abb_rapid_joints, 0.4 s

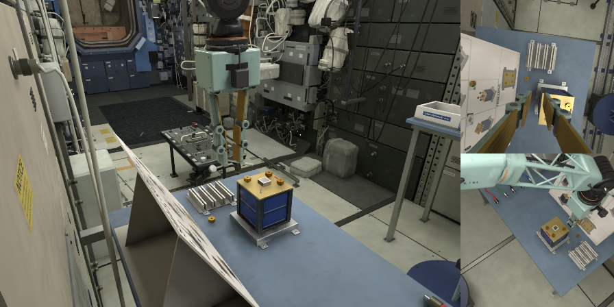R joints 20 51 69 1 61 70, 932 -327 1023, -1 1 -100, -100 1 1, 30. Torso joints 152. Camera 1262 250 1327, -45 -79 -42, -87 50 -1
MoveAbsJ [20.1,51.0,68.5,0.6,61.3,70.2], vmax, fine, tool0;
g_MoveTo 30.0;
Set_torso [152.3];

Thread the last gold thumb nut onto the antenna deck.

MoveAbsJ [20.1,53.2,65.5,-0.1,61.1,35.2], vmax, fine, tool0;
